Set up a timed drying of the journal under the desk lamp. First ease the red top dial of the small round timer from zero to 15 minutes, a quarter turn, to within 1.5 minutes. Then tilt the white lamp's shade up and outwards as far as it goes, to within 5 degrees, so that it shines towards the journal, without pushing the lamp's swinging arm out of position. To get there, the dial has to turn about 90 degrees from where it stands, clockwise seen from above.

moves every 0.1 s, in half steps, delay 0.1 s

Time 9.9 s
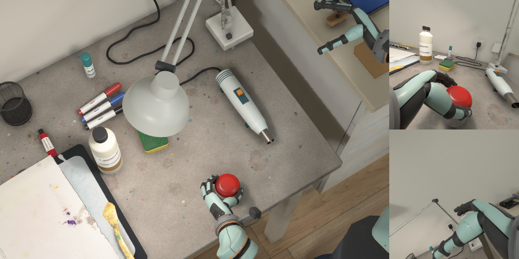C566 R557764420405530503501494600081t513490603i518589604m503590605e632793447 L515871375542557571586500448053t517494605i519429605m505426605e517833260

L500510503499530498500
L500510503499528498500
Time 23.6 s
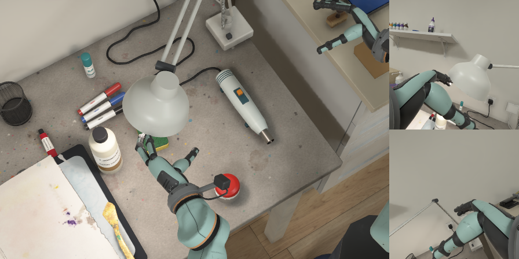C566 R557765420405530503501494600081t513490603i518589604m503590605e632793447 L484782367513551585592525471080t513511603i517412604m504410605e516778251

L499456483470500513500
L500456487470500513500
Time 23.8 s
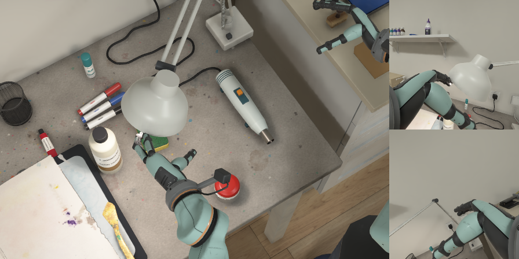C566 R557765420405530503501494600081t513490603i518589604m503590605e632793447 L483778365510561579591526468080t513511603i517412604m504410605e519771252

L501456492470500513500i502498499
L502456493469500512500
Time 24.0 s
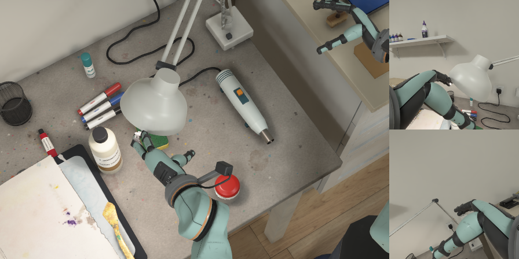C566 R557765420405530503501494600081t513490603i518589604m503590605e632793447 L483774363507570571590526465080t513511603i517412605m504410605e521766254

L505456496470500513500
L504456499470500513500
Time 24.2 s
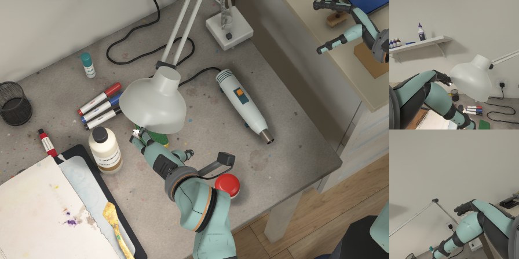C566 R557765420405530503501494600081t513490603i518589604m503590605e632793447 L483769363504578562589526462080t513511603i517412604m504410605e523762258

L504456502471500512500i503498499
L505458504471502512500
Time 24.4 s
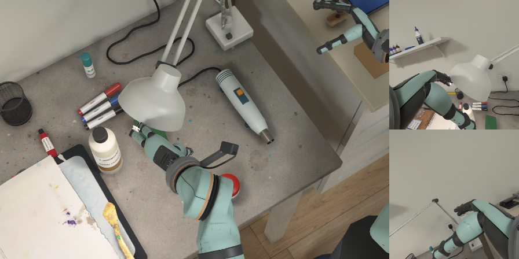C566 R557764420405530503501494600081t513490603i518589604m503590605e632793447 L482765362501585553588525459080t513511603i517412604m504410605e525759263

L506460505470502513500
L508464507474500512500
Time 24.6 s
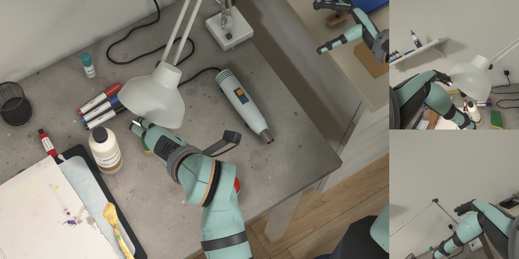C566 R557765420405530503501494600081t513490603i518589604m503590605e632793447 L483761362497590543586523456080t513511603i517411603m504410605e528756268

L506470508479500509500i503500500
L505478506485500507500i503502500
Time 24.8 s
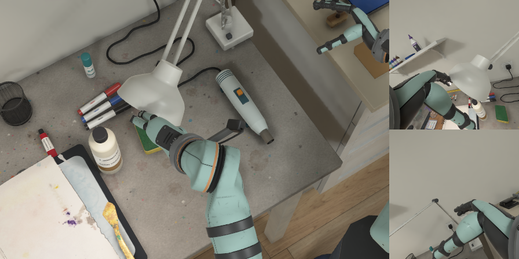C566 R557765420405530503501494600081t513490603i518589604m503590605e632793447 L483758363495594535586522454080t513511603i517411603m504410605e530753274

L505486506489500506500i503503501
L505490504494500505500i503504501
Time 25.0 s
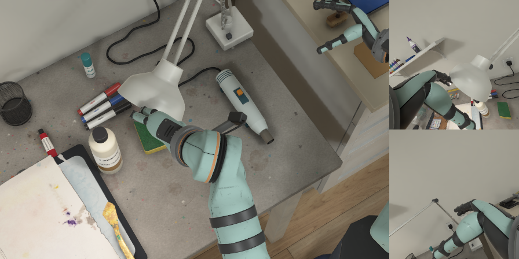C566 R557765420405530503501494600081t513490603i518589604m503590605e632793447 L483757363493595531586521453080t513511603i517414604m504410605e532753277

Li503504502
Li503504502
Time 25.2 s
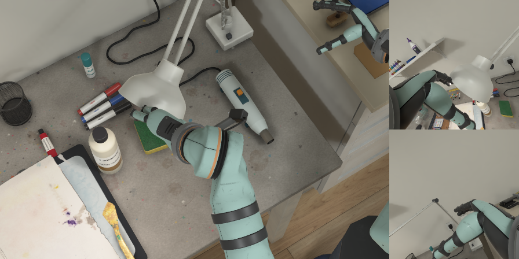C566 R557765420405530503501494600081t513490603i518589604m503590605e632793447 L483756363492595530586522453080t513511603i517417605m504410605e532752277

Li503504501
Li503504501
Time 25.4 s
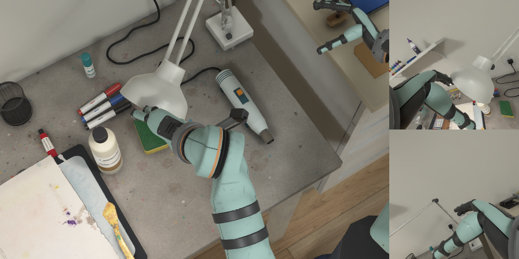C566 R557764420405530503501494600081t513490603i518589604m503590605e632793447 L483756363492595530586522453080t513511603i517419606m504410605e532752277

hold
hold
hold
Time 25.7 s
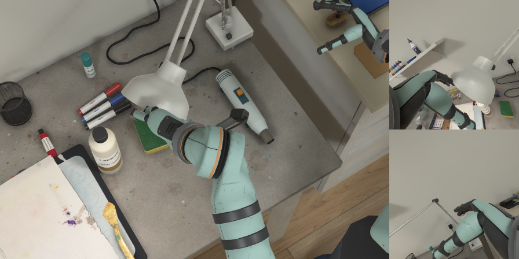C566 R557764420405530503501494600081t513490603i518589604m503590605e632793447 L483756363492595530586522453080t513511603i518421606m504410605e532752277

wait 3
Li503499500
hold
hold
Li502499500
hold
hold
Li502499500
hold
Li502498499
hold
hold
Li502499500
Li502500501
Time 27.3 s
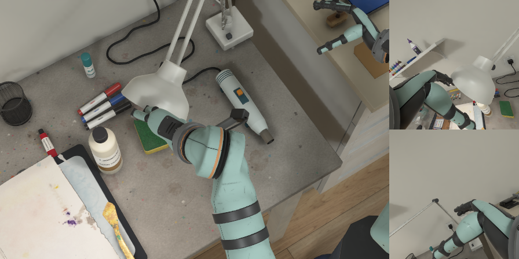C566 R557764420405530503501494600081t513490603i518589604m503590605e632793447 L483756363492595530586522453080t513511603i517421607m504410605e532752277

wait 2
Li502498499
hold
Li502497499
Li502499500
hold
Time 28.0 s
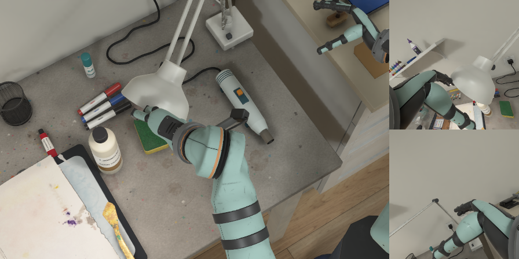C566 R557764420405530503501494600081t513490603i518589604m503590605e632793447 L483756363492595530585522453080t513511603i517420606m504410605e532752277

Li502500501
hold
Li503499500
Li503499499
Li503498499
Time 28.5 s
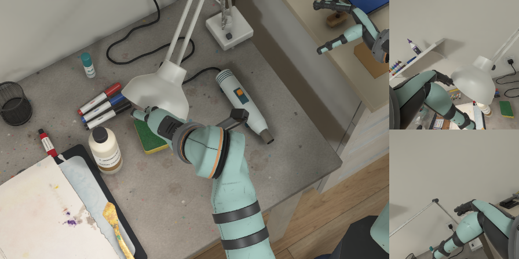C566 R557764420405530503501494600081t513490603i518589604m503590605e632793447 L483756363492595530585522453080t513511603i517420607m504410605e532752277

Li503497499
hold
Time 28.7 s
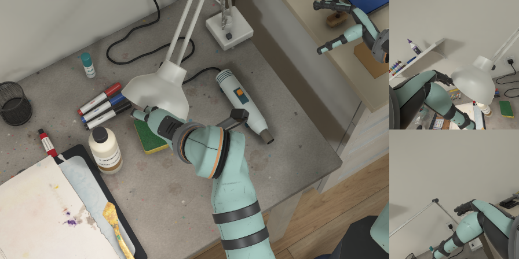C566 R557764420405530503501494600081t513490603i518589604m503590605e632793447 L483756363492595530586522453080t513511603i517419606m504410605e532752277

hold
hold
Li503499500
hold
hold
Li502500500
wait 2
Li502500500
L503504500502502499500
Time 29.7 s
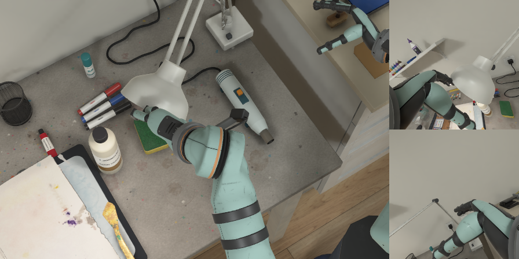C566 R557764420405530503501494600081t513490603i518589604m503590605e632793447 L483756363492595530586522453080t513511603i517420606m504410605e532752277

L497510490506502498500i503500500
L494516472512500496500i503501500
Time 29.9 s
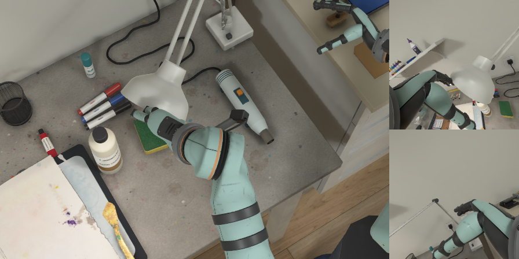C566 R557765420405530503501494600081t513490603i518589604m503590605e632793447 L483757362492594532585523453080t513511603i518420606m504410605e531753275

L495520448518500491500i501500500e476514420
L504520426523500490500i499494499
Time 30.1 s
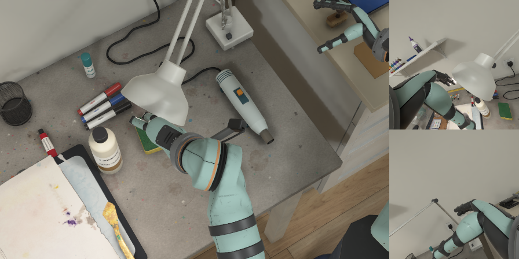C566 R557765421405530503501494600081t513490603i518589604m503590605e632793447 L482759358495592538586523455080t513511603i520421606m504410605e528754266

L521516419521500491500i498492499
L533512424518500491500i498492498
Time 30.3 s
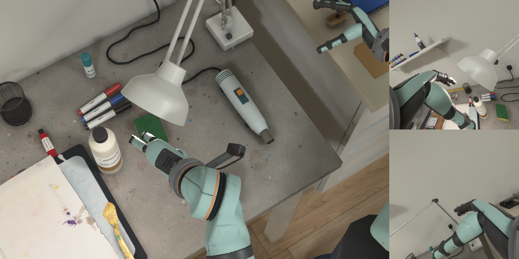C566 R557765420405530503501494600081t513490603i518589604m503590605e632792447 L484761349497589546587525457080t513511603i519415605m504410605e528756253

L535508440515500493500
L530506454511502494500
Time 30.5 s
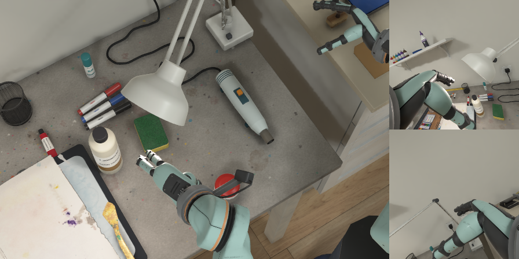C566 R557764419405530503501494600081t513490603i518589604m503590605e632793447 L488762343499586552587526459080t513511603i518413605m504410605e528757243

L524502466508502494500
L517500477
